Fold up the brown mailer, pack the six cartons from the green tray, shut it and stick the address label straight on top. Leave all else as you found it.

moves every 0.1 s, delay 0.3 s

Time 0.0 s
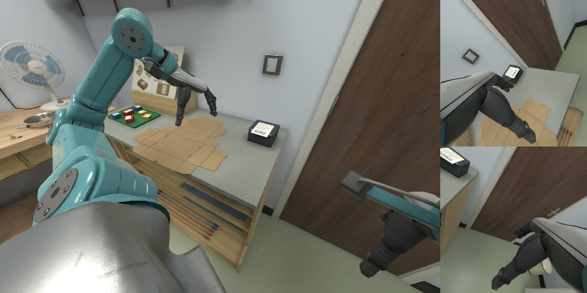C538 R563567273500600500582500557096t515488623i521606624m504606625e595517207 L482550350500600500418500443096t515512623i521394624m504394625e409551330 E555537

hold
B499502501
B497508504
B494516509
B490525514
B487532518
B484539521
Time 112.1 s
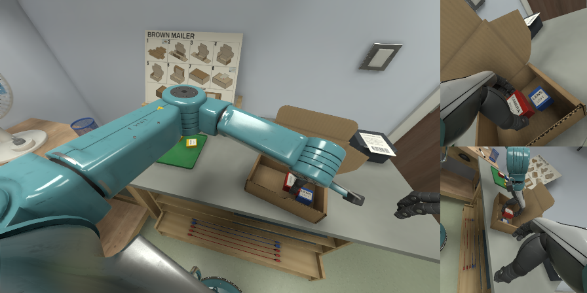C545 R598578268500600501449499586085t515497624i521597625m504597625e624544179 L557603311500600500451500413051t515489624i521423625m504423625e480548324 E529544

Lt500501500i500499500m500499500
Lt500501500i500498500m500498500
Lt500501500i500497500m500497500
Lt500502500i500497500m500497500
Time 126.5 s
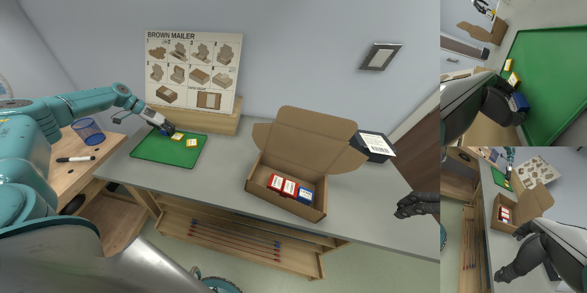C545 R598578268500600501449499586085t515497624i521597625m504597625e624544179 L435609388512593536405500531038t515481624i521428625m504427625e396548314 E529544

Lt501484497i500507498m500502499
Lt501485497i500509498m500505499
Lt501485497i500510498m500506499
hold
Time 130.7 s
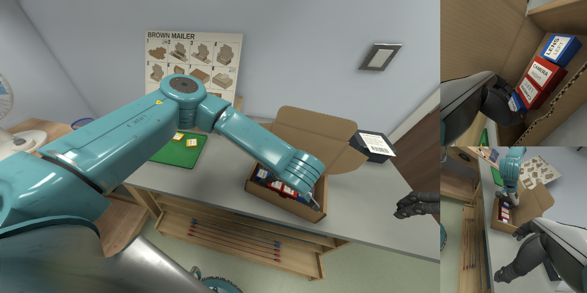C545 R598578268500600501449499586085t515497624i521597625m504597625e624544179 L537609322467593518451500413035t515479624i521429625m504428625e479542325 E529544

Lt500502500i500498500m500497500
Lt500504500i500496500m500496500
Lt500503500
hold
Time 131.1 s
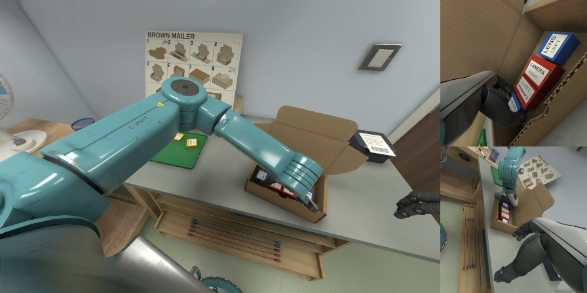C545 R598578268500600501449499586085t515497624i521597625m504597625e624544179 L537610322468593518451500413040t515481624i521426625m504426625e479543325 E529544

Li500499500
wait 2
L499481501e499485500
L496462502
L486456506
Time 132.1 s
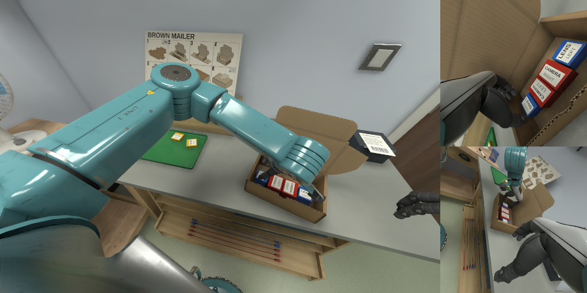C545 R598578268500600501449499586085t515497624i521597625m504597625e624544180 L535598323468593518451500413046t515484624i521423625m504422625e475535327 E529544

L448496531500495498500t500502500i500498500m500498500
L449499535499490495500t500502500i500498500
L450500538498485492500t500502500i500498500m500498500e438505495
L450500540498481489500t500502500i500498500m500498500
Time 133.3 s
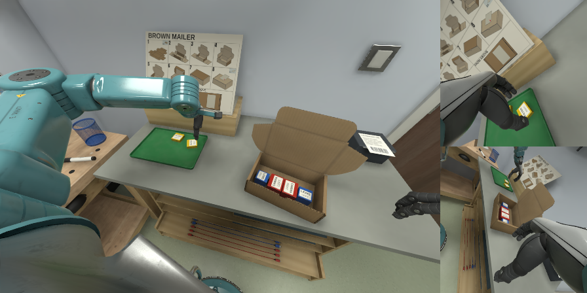C545 R598578268500600501449499586085t515497624i521597625m504597625e624544180 L476591364493600501503501400057t515489624i521418625m504417625e408538323 E529544

L501500499501500500500
hold
hold
hold
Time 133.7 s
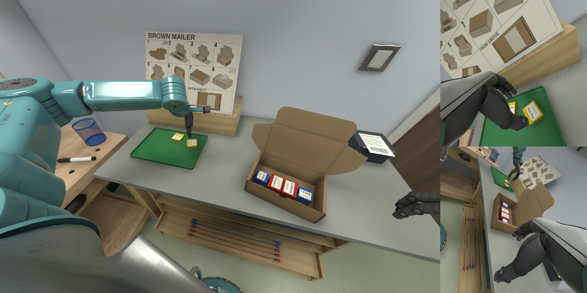C545 R598578268500600501449499586085t515497624i521597625m504597625e624544180 L469594369500600500514500401057t515489624i521418625m504417625e403540320 E529544

hold
L501499499
hold
hold
hold
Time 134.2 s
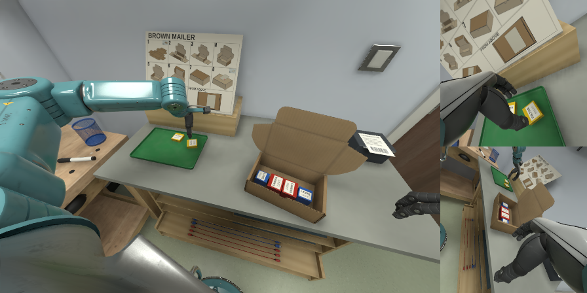C545 R598578268500600501449499586085t515497624i521597625m504597625e624544180 L469594369500600500514500401057t515489624i521418625m504417625e403540320 E529544

L500515500e501501501
L501530501500501500500e504505503
L501533501
L500529500500501500500
L500525499
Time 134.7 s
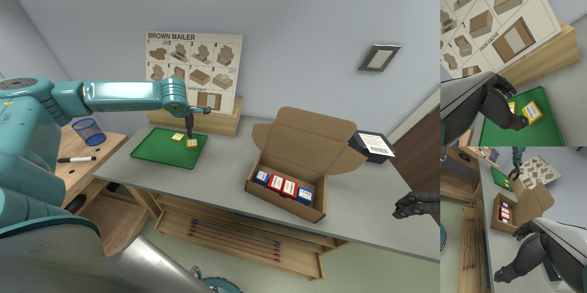C545 R598578268500600501449499586085t515497624i521597625m504597625e624544180 L469596369500600500514501401057t515489624i521418625m504417625e403540320 E529544

L500522499t500497500i500503500m501503500
L500513500t500495500i500505500m501505500
Li500505500m500505500
Lt500496500i500505500m500505500
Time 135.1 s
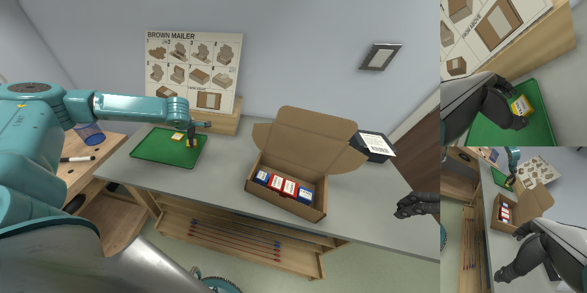C545 R598578268500600501449499586085t515497624i521597625m504597625e624544179 L469608369500600500513500401057t515489624i521418625m504417625e405543321 E529544

Lt500496500i500505500m500505500
Lt500496500i500505500m500505500
Lt501500500i500502500m500505500
Lt501498500i500502500m500501500
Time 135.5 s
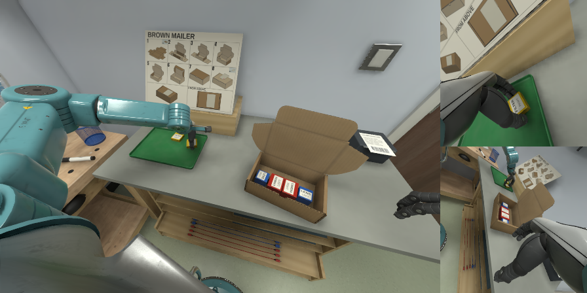C545 R598578268500600501449499586085t515497624i521597625m504597625e624544179 L469611369500600500513500401046t515484624i521423625m504422625e405544321 E529544

Lt501491499i500505499m500502499
Lt500484497i500509498m500503498
Lt500483497i500510498m500504499
Lt501483497i500511498m500506499
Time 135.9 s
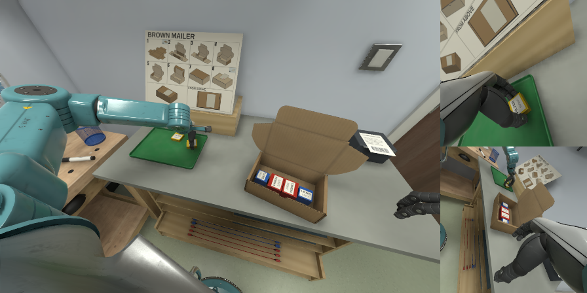C545 R598578268500600501449499586085t515497624i521597625m504597625e624544179 L469611369500600500513500401042t515484625i521426626m504426626e405544321 E529544

hold
Li499511498
hold
hold
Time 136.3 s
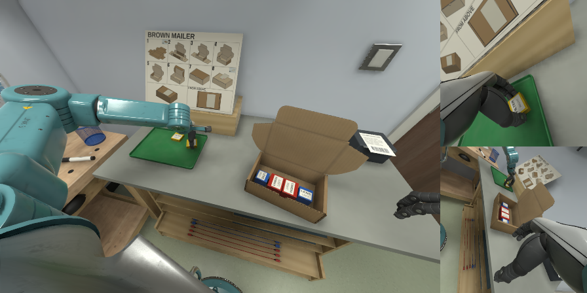C545 R598578268500600501449499586085t515497624i521597625m504597625e624544179 L469611369500600500513500401040t515481624i521427625m504426625e405544321 E529544

L500481500
L503463498500501500500
L515459488500506500500
L530467476500511500500e508486505
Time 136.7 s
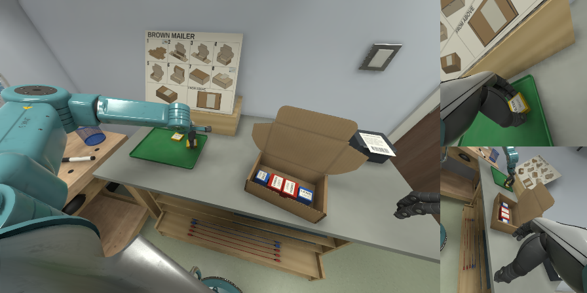C545 R598578268500600501449499586085t515497624i521597625m504597625e624544179 L469611369500600500513500401040t515482624i521427625m504426625e405544321 E529544

L542473467500516500500e516486509
L548477462500518500500e523487512
L551482459499519500500e531490515
L553488457499520500500e536489515
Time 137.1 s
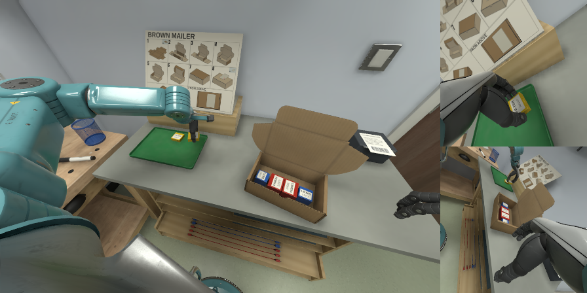C545 R598578268500600501449499586085t515497624i521597625m504597625e624544179 L476596364500600501505501400040t515482624i521427625m504426625e406539321 E529544

L554494458500521500500
L554497457500520500500
L556502459499517500500e552497513
L559502464499514500500e557496510
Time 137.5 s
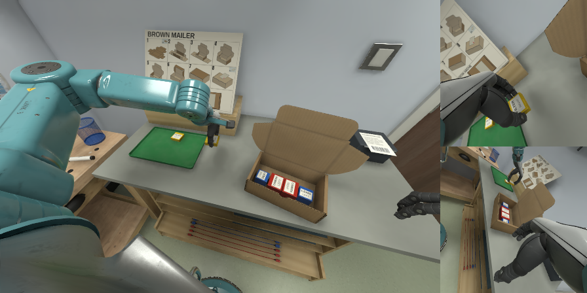C545 R598578268500600501449499586085t515497624i521597625m504597625e623544179 L499588345500600501474501404040t515482624i521427625m504426625e422534328 E529544

L559505467500509500500e563498505
L558507468e567502499
L556509471e566506493
L550510476e555505490
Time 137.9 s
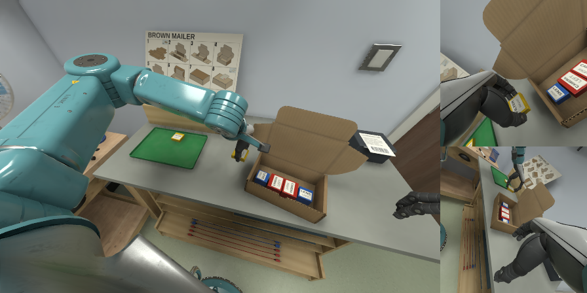C545 R598578268500600501449500586085t515497624i521597625m504597625e624544179 L520588330499600500453500411040t515482624i521427625m504426625e439532332 E529544

L531506485
L511502494
hold
L499500501500500499500
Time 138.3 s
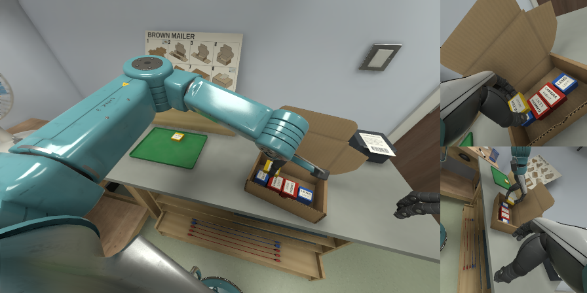C545 R598578268500600501449500586085t515497624i521597625m504597625e624544179 L545592317499600500451500413040t515482624i521427625m504426625e469534329 E529544

hold
L501507501
L503520501
L503527501
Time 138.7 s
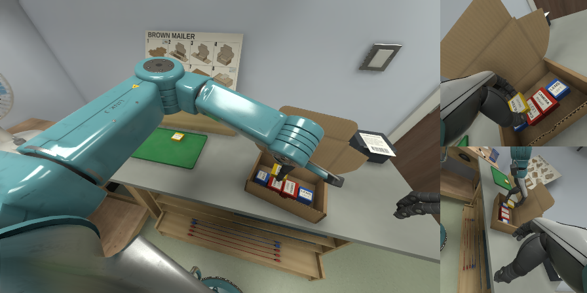C545 R598578268500600501449499586085t515497624i521597625m504597625e624544179 L546593316500600500451500413040t515482624i521427625m504426625e469534329 E529544

L502525501
L500517500t500492499i500505499m500503499
L500508500t500499500i500501500m500501500
Lt500501500i500499500m500499500
